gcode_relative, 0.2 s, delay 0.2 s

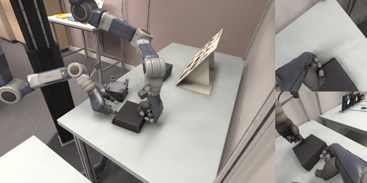R 396 178 29, 23 70 -68, 85 -48 -21, 25, tips 15 17 125, 16 72 125, 6 43 74, -10 40 66, -21 39 60. L 519 241 36, -49 -30 -82, -70 -43 57, 0, tips 18 -37 104, 19 -61 107, 6 -44 66, -10 -41 59, -22 -41 53. Base. Camera 904 -73 527, -65 48 -58, 58 82 3

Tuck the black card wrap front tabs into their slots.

T1 G91 G1 X-1.8 Y-0.5 Z0.0 A0.0 B0.0 C0.0 S35.2
T1 M100 (index) 0.1 1.9 0.0
T2 G91 G1 X0.0 Y0.0 Z0.0 A0.0 B0.0 C0.0 S0.0
T2 M100 (middle) 0.0 0.0 1.1
T2 M100 (ring) 0.2 0.2 1.2
